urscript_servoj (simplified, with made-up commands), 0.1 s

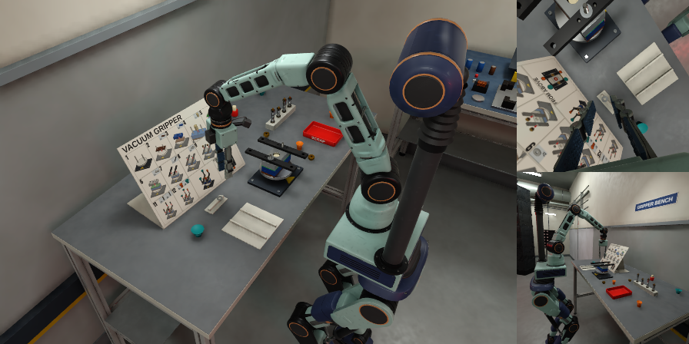R joints -25 24 -17 99 8 59 -62, 508 94 988, -1 0 -100, -91 41 1, 36. Torso joints 330. Base. Camera -143 887 1857, 41 -63 -65, -84 -55 0
servoj([-0.4322, 0.4179, -0.3034, 1.7199, 0.1435, 1.0304, -1.0749])
rq_move(189)
set_torso([0.330])
set_base([0.000, 0.000, 0.0000])

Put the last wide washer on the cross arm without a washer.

servoj([-0.4333, 0.4947, -0.2658, 1.7072, 0.1580, 0.9584, -1.1851])
